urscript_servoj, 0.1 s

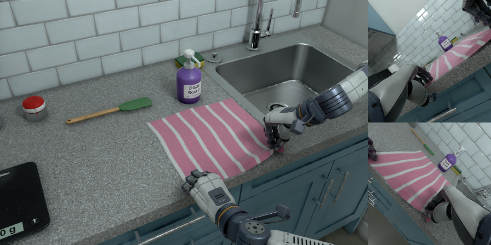R joints 66 -17 -95 88 -152 92 -91, 334 214 34, 2 1 -100, 96 28 3, 0, tips 13 38 124, 18 49 125, 4 48 125, -13 47 121, -28 50 109. L joints -34 14 53 101 104 -47 -77, 303 444 -3, 61 1 -79, -79 0 -61, 34, tips 15 -24 124, 21 -73 126, 4 -73 126, -13 -69 122, -28 -71 109. Torso joints 641. Camera -153 733 659, 69 -36 -63, -46 -89 1
servoj([1.1471, -0.3049, -1.6580, 1.5385, -2.6467, 1.5989, -1.5876]) # right
rq_move(255) # right
set_thumb([0.013, 0.038, 0.124]) # right
set_index([0.018, 0.049, 0.125]) # right
set_middle([0.004, 0.048, 0.125]) # right
set_ring([-0.013, 0.047, 0.121]) # right
set_little([-0.028, 0.050, 0.109]) # right
servoj([-0.5876, 0.2422, 0.9203, 1.7657, 1.8111, -0.8173, -1.3395]) # left
rq_move(164) # left
set_thumb([0.015, -0.024, 0.124]) # left
set_index([0.021, -0.073, 0.126]) # left
set_middle([0.004, -0.073, 0.126]) # left
set_ring([-0.013, -0.069, 0.122]) # left
set_little([-0.028, -0.071, 0.109]) # left
set_torso([0.641])

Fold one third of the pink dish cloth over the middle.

servoj([1.1418, -0.3159, -1.6678, 1.5581, -2.6489, 1.6230, -1.5660]) # right
set_thumb([0.017, 0.062, 0.115]) # right
set_index([0.019, 0.036, 0.119]) # right
set_middle([0.004, 0.044, 0.122]) # right
set_little([-0.028, 0.049, 0.109]) # right
servoj([-0.6077, 0.2311, 0.9381, 1.7743, 1.8216, -0.8324, -1.3451]) # left
rq_move(186) # left
set_thumb([0.015, -0.027, 0.124]) # left
set_index([0.021, -0.067, 0.126]) # left
set_middle([0.004, -0.067, 0.126]) # left
set_ring([-0.013, -0.064, 0.122]) # left
set_little([-0.028, -0.066, 0.109]) # left
